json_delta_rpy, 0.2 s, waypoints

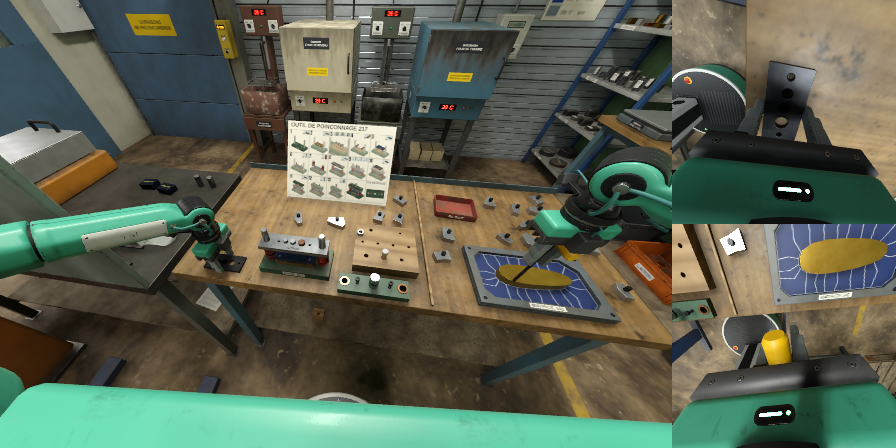R 436 -411 218, 0 0 -100, -2 -100 0, 19. L 532 382 16, 0 0 -100, 100 -10 0, 56. Base. Head 3 46. Camera 134 4 614, 70 4 -72, 5 -100 0

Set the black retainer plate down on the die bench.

{"right": {"position": {"x": 0.0, "y": 0.0, "z": 0.3}, "grip": 0.10}, "left": {"position": {"x": -0.1, "y": -0.2, "z": -2.8}, "rotation": {"roll": 0.0, "pitch": 0.1, "yaw": 0.0}, "grip": 0.62}, "base": {"forward": 0.0, "left": 0.1, "turn_left": 0.0}, "head": {"pan": 0.1, "tilt": 0.0}}
